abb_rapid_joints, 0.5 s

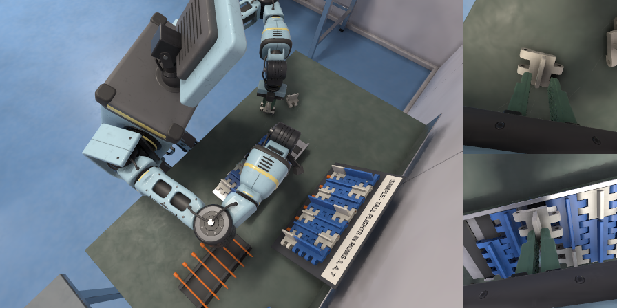R joints 124 21 -87 99 -83 95 -81, 479 -54 122, 0 0 -100, -36 -93 0, 5. L joints 135 61 -112 133 -89 79 -11, 375 254 47, 0 0 -100, 99 14 0, 24. Torso joints 397. Base. Camera 465 -434 962, -16 40 -90, 94 35 -1
T_ROB_R: MoveAbsJ [123.9,21.4,-87.1,98.7,-83.4,94.5,-81.5], vmax, fine, tool0;
T_ROB_R: g_MoveTo 4.9;
T_ROB_L: MoveAbsJ [134.6,60.8,-111.9,133.2,-88.6,79.4,-11.0], vmax, fine, tool0;
T_ROB_L: g_MoveTo 24.1;
Set_torso [396.5];
Set_base [0.0,0.0,0.0];

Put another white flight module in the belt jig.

T_ROB_R: MoveAbsJ [122.6,21.6,-87.8,99.2,-84.8,93.3,-81.3], vmax, fine, tool0;
T_ROB_R: g_MoveTo 0.2;
T_ROB_L: MoveAbsJ [134.5,60.9,-112.0,133.3,-88.7,79.3,-11.0], vmax, fine, tool0;
Set_base [0.1,0.1,0.0];
